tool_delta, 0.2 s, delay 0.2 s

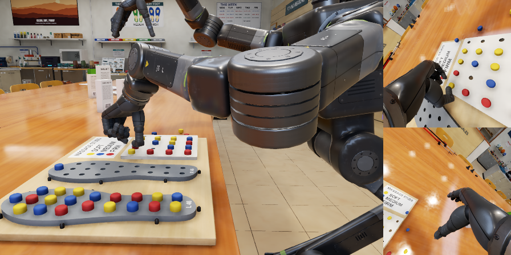R -180 -93 901, 0 100 0, -100 0 6, 96, tips 15 -12 123, 21 106 124, 4 106 125, -13 107 122, -28 104 102. L -148 194 636, 0 100 -1, 74 0 -68, 11, tips 18 -28 107, 17 -66 108, 7 -43 74, -10 -40 66, -21 -39 59. Camera 230, 0 22 97, 100 -1 0

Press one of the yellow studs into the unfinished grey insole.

R500500500500500500500 L500500507500500500501t500500500i500500500m500500499r500500500l500500500
